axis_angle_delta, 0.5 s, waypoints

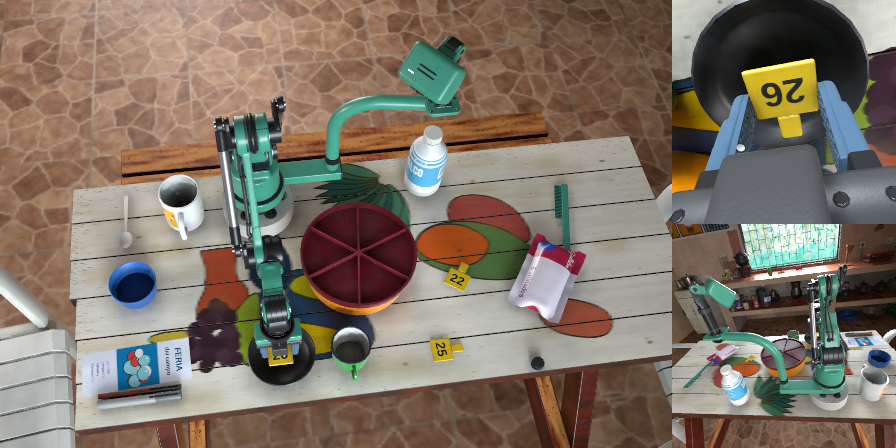R 330 12 55, 0 0 -100, 0 -100 0, 43. Camera 801 11 1300, -50 10 -86, 14 99 3

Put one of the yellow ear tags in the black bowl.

position: 0.0 0.2 -2.9; gripper: 3.3
